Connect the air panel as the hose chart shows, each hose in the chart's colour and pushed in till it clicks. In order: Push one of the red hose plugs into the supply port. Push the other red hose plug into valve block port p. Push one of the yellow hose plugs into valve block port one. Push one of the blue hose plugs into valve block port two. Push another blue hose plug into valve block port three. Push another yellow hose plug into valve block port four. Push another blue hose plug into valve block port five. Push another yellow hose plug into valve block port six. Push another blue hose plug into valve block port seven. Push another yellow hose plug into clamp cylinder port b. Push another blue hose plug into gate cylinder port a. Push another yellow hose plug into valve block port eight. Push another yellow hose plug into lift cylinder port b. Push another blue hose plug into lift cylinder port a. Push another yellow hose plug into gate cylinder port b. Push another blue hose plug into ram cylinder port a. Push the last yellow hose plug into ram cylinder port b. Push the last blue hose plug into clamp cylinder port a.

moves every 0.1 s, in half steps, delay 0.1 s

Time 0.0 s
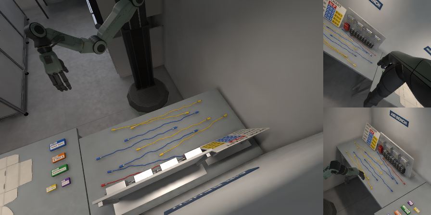C562 R356678393500600500537500407115t519487648i527625649m505626650r484626645e385678466

hold
Rm500498500
Ri497500500m500477498r500488501
Ri495500500m501448482r500451492
Ri493500499m502435455r502429465
Rm502451449r503438437
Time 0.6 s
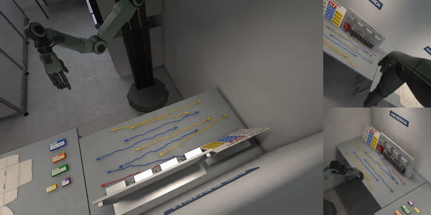C562 R356678393500600500537500407100t519487648i524625649m506588641r483594644e385678466

Rm502478463r503470443
hold
Rm501498492r500500491
Ri499500500m500500494r500500498
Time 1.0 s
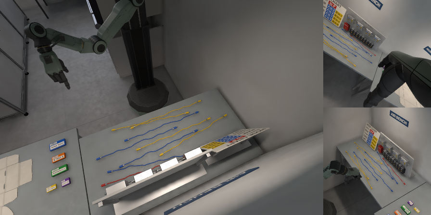C562 R356678393500600500537500407081t520487647i520621650m508553595r486548581e385678466

R510514509498508498500t500503501i500497500
R522534521495520497500t500507501i500494500
R529550530493528497500t500510501i500491500
R532554533493532495500t500511501i500490500
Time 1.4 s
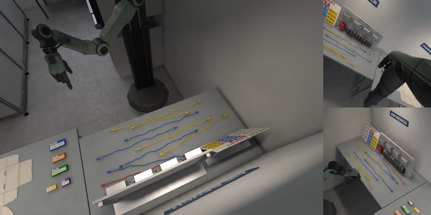C562 R359683396501600497527497404073t520492649i520615650m508553590r486548580e388684469

R534556533493532495500t500511500i500490500
R534556531495532495500t500511500i500489498
R533556529495532495500t500510500i500489492
R534556531493530495500t500508497i501490486
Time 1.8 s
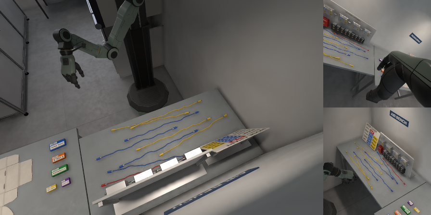C562 R367696403503600491502491400052t520506649i520602649m508553590r486548580e398703479

R524540524495522497500t500509491i502491483
R510516511t501510485i502491488
Rt502510482i502491494
R500502498t502509488i502490499
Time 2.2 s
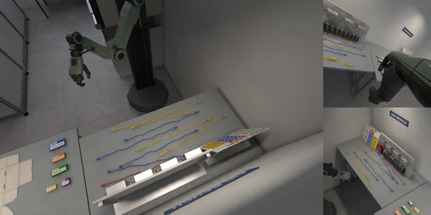C562 R371702407504599488488488401033t521518638i522588631m508553590r486548580e406713486

Rt501509494i501490500
Rt500510498i501490500
Ri500495500 B503500501
Rt500505500i500496500 B511500503
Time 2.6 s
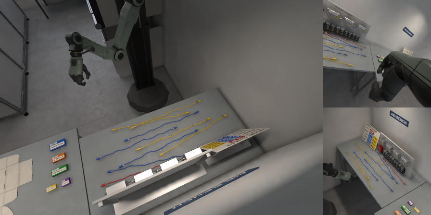C562 R371702406504599488489489401016t522530629i524576631m508553590r486548580e406713486

Rt500506500i500498500 B520500506
Rt500504500i500498499 B528500508
Rt501504497i502492496m500500498r500500498 B536500511
Rt500499500i500499500m500499500r501500500 B543501513
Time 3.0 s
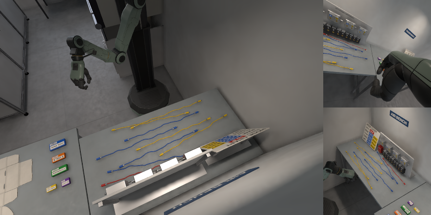C562 R377702396504599488491488401008t522536629i524574630m508553590r486548580e410713478

Rt500502501i500501501m500500501 B549501515
Rt500503500i500499500m500500501r500501500 B554501515
Rt501511496i502491496m500500497r500500497 B557501516
Rt500501500i500501500m500501500r499500500 B559501517
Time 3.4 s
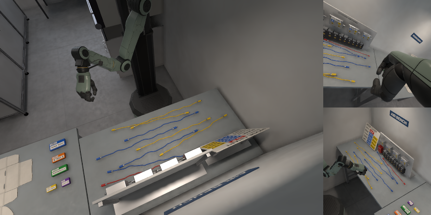C562 R393702373505599488495488401004t522539628i524571630m508552590r487549579e422713457

Rm500500501 B561501517
Ri498507503m500500502r500500502 B560501517
Rt500498501 B558501516
B555501515
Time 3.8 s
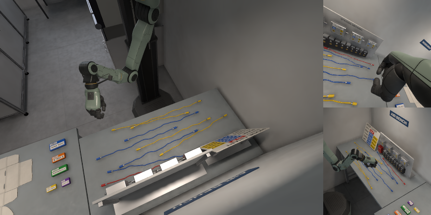C562 R414703345505599489501489401005t522539629i524573630m508552590r486548580e437713432

B550501514
B544501513
B538500510
B531500508
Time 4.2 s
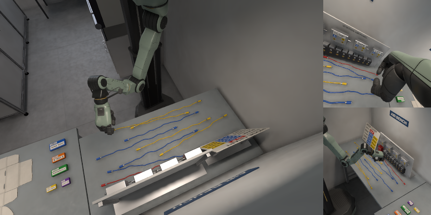C562 R431703324506599489505489401005t522539629i524573631m508552590r487549580e451713411

B522500507
B513500505
R497498505
hold
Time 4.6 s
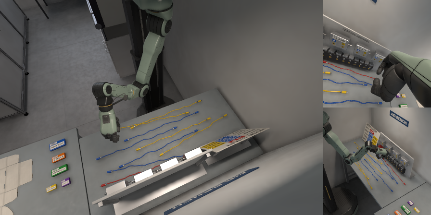C562 R438703316506599489507489401005t522539629i524573631m508552590r487549580e458713402

hold
hold
hold
hold
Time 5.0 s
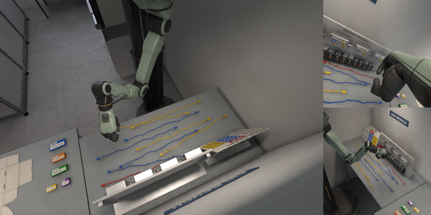C562 R437702317506599489507489401005t522539629i524573631m508552590r487549580e458713402

hold
hold
R511526518498514498500
R524552535495530495500
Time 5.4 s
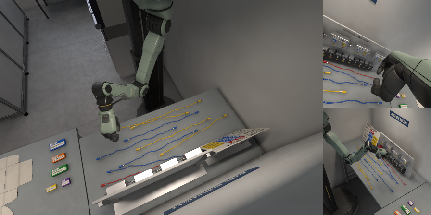C562 R437703317506599488505488401005t522539629i524573631m508552590r487549580e458713402

R529562542493534493500
R527560542493534495500
R527562540493534495500
R527564540493534495500
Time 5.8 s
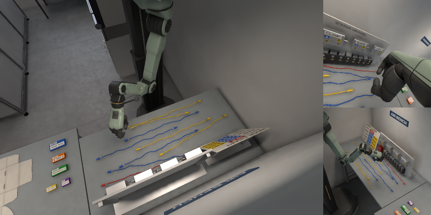C562 R443716326507598482479484404005t522539629i524573631m508552590r487549580e470725417

R527564540495534495500
R527562540495532495500
R527560540493532495500
R527562540493534495500
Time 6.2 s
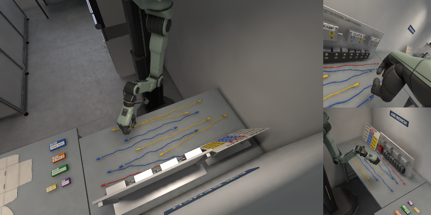C562 R449730335506597476454481413005t522539629i524573631m508552590r487549580e483732436

R527562540493534495500
R527562540493534495500
R529562538493534495500
R526558536495530495500
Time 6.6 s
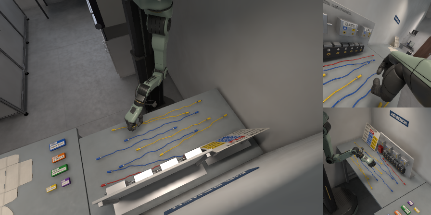C562 R455744343502595469432479430005t522539629i524573631m508552590r487549580e493734457

R516534522497518496500
R505510507
hold
R498500498500500500500
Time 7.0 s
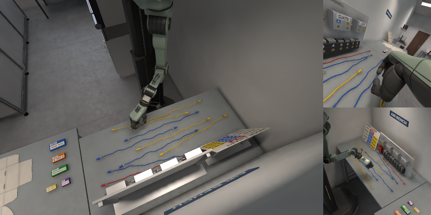C562 R458750347500594467424479438005t522539629i524573631m508552590r487549580e495733467

R500500500
hold
R508502497
R539510481497502496500
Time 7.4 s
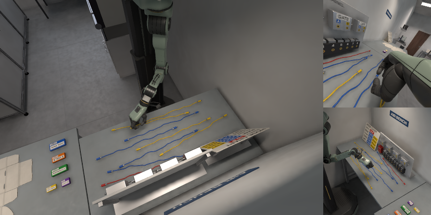C562 R458750347500594467424479438005t522539629i524573631m508552590r487549580e495733467

R575518465497506492500
R592520458497508492500
R598520455494508491500
R598522455494506491500
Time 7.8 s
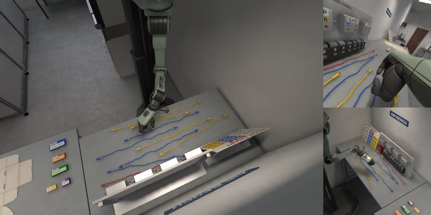C562 R474753340503593464420481443005t522539629i524573631m508552590r487549580e492734463

R596520456494506491500
R596520456494506491500
R596522456494506491500
R598522455496506490500
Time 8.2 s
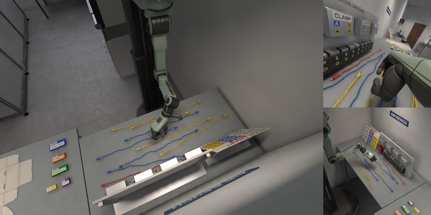C562 R496758329506591460416483448005t522539629i524573631m508552590r487549580e492734453

R598520457496506490500
R596520458494506491500
R594522456494508491500
R590524455494508489500
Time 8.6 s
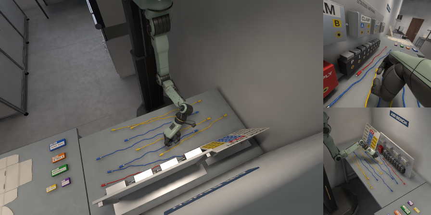C562 R518763320509589455412486454005t522539629i524573631m508552590r487549580e499733440

R582530456494506491500
R559540456497504492500
R539546457497504492500
R518532475
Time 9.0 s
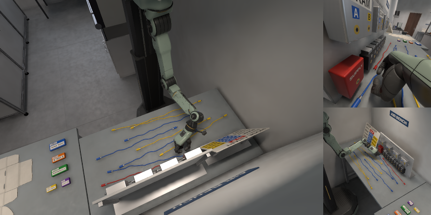C562 R534771309512587452409490459005t522539629i524573631m508552590r487549580e508729428

R505510493
R498500500
hold
hold
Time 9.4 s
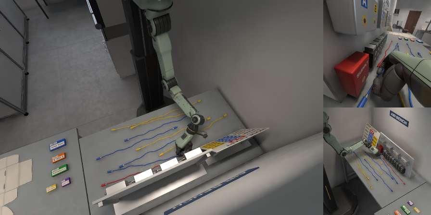C562 R535773307513586451409491460005t522539629i524573631m508552590r487549580e510728424

hold
R499516484
R499530472
R500530476
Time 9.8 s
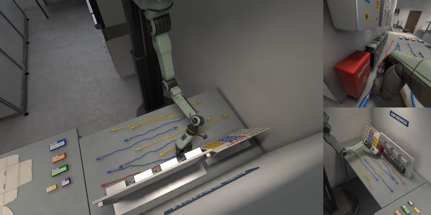C562 R535776305513586451409491460005t522539629i524573631m508552590r487549580e510728423

R504522485
R503516493500502500500
R500512502
R491510522500506500500
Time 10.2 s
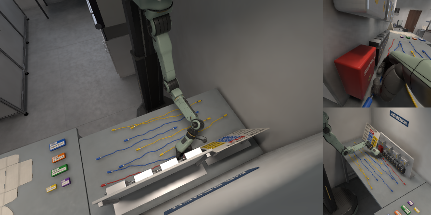C562 R536780302513586451409491461005t523539628i524573631m508552590r487549580e512726419

R484508539500510500500t499500500
R480506548500512500500
R478506550500512502500t496499501
R480504548500512502500
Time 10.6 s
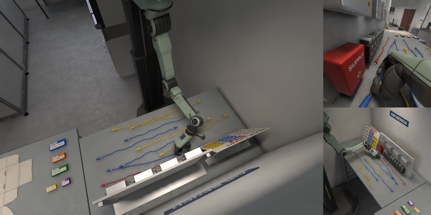C562 R532781310510586450406492467004t525540628i524573631m508552590r487549580e510728424

R483500541502510502500t496499501
R490480524502506502500t496499500
R497464505
R501470496t500500499
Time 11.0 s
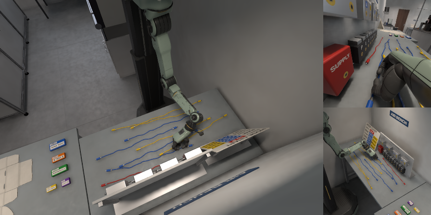C562 R529777316506586450404491473005t521539629i524573631m508552590r487549580e508730429

Rt502500500
hold
hold
R475474486500498500500
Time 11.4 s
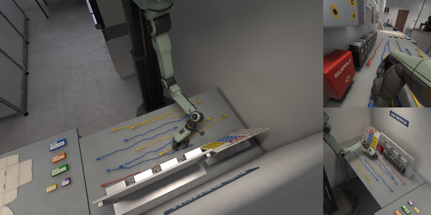C562 R529775316506587450404491473005t522539629i524573631m508552590r487549580e508730429

R448450470500496500500
R429458461500492498500
R420478457498492500500
R419490453498492500500
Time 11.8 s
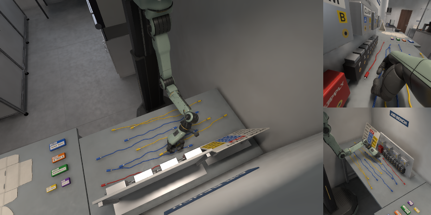C562 R518767309509587451405492469005t522539629i524573631m508552590r487549580e505730428

R421496452498492500500
R425504452498492500500
R437514452500492500500
R468528453500494500500
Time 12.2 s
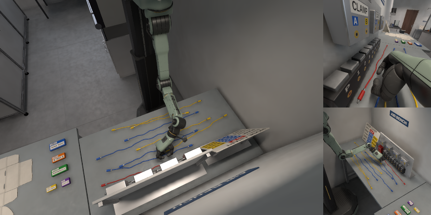C562 R501767298512586451408492463005t522539629i524573631m508552590r487549580e500730425

R495540458498496502500
R504528475498498502500
hold
hold
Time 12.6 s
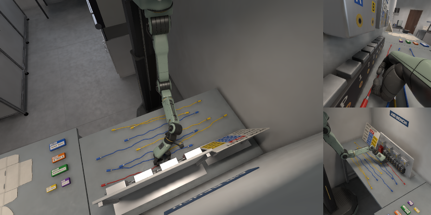C562 R499773291513586451409491460005t522539629i524573631m508552590r487549580e500728419

hold
R502520488
R506536475
R506532477
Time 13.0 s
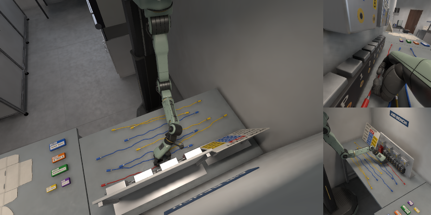C562 R499776290513586451409491460005t522539629i524573631m508552590r487549580e500727418

R504522487
R500516500500502500500
R495512509500504500500
R490510526500508500500t499500500
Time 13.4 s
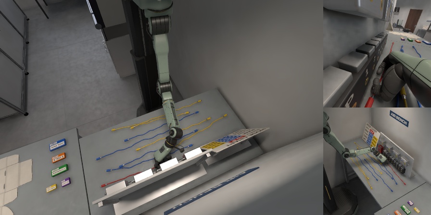C562 R500780287513586451408491461005t523539629i524573631m508552590r487549580e501725414

R483508543500512500500
R480508552500514502500
R478506550500512502500t497500500
R484494539500510500500t496500500
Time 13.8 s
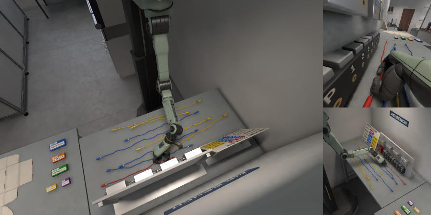C562 R496780296509586450405492469004t524539628i524573631m508552590r487549580e500728420

R490482526
R500472512502494502500
R507470507502484502500t500500501
R511476506504474501500t501500501
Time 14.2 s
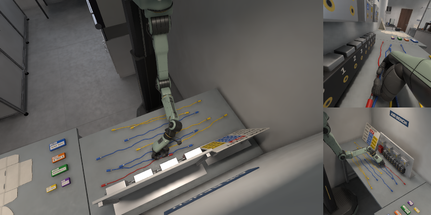C562 R495776300509587451405492468004t521540628i524573631m508552590r487549580e499730425

R512488508506466501500
R514492510506462499500t501500500
R514492510504462499500
R514492510504462499500
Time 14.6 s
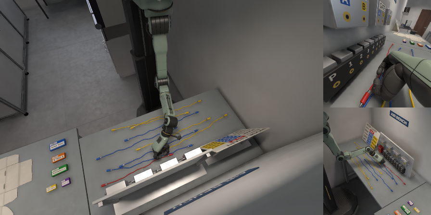C562 R498773303520589458417493445004t522539629i524573631m508552590r487549580e496731430

R516490510506462499500
R515492508506462499500
R513494506504464499500
R511494506504464499500
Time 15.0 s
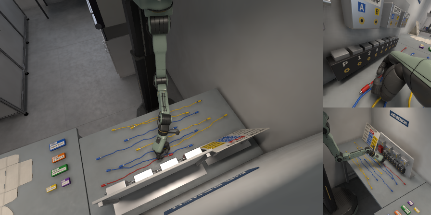C562 R502772305531590469436496423004t522539629i524573631m508552590r487549580e494732433

R511496506506462499500
R511496506506462499500
R511498506506462499500
R513502506506462499500
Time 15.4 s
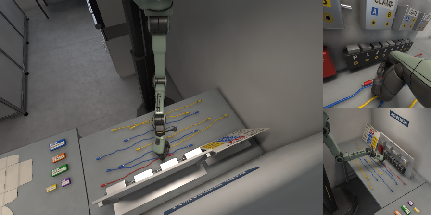C562 R505771307538591483460499408004t522539629i524573631m508552590r487549580e492732432

R515508508506464499500
R515514506506464499500
R511518504506466499500
R504510501504478499500
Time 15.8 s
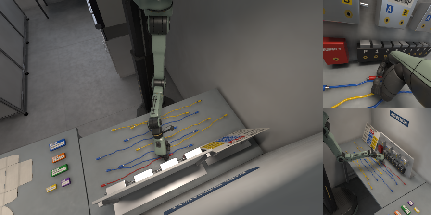C562 R509773309541591498488504401004t522539629i524573631m508552590r487549580e490730427

hold
hold
hold
R505506493500498500500t501498500i500502500
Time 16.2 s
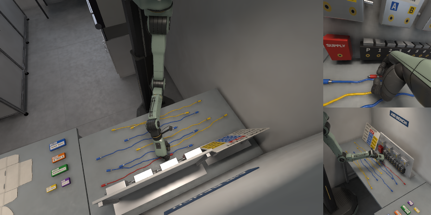C562 R509774309541591502494505400004t522539629i524573631m508552590r487549580e490730424

R512512486
R513514484500498500500t500498500
R512516488500496502500
R507518493
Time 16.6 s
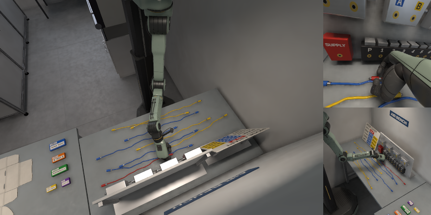C562 R511777307541591503496505400007t522538629i524575631m508552590r487549580e490729422

R500520502500500500500
R494514513
R491506522
R492500524
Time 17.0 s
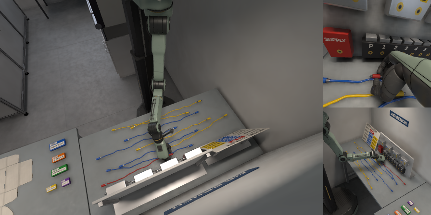C562 R511780308541591504497505400007t522537629i524575631m508552590r487549580e490729421

R493500521
R499502504
R506502485
R509500478
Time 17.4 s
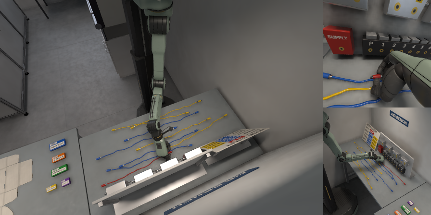C562 R510780310541591503496505400007t522537629i524575631m508552590r487549580e490730425

R507502481
R502504488
R499506496
R498508502
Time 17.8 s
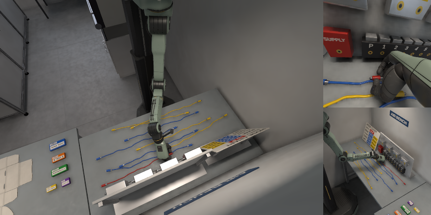C562 R511780307541591503497505400008t522537629i524575631m508552590r487549580e490729421

R499506506
Rt499500500
hold
hold
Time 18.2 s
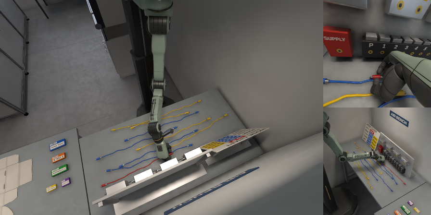C562 R511781307541591503497505400007t523538628i524575631m508552590r487549580e490729422

R498504502
R499504504
R496502511t498498502
R493500521
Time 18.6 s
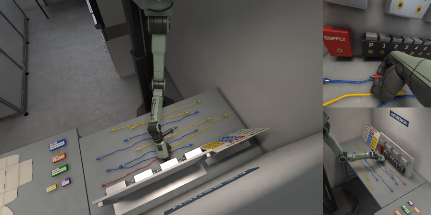C562 R511781308541591503497505400006t523539628i524575631m508552590r487549580e490729422

R490500528t498498502
R490500528
R495498517
R499494506t499498501
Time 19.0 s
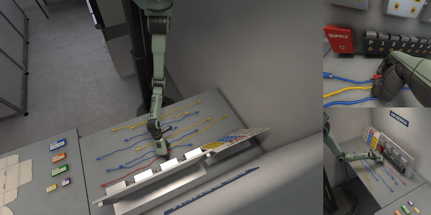C562 R509780313541591503496505400007t521538629i524575631m508552590r487549580e490730427

R503494491
R505498481t501500500
R508500476t501501499
R508504476
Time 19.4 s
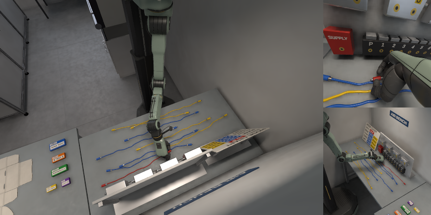C562 R510780311541591503497505400009t521536630i524575631m508552590r487549580e490730425

R505506483
R503510493
R500506502
R497502509
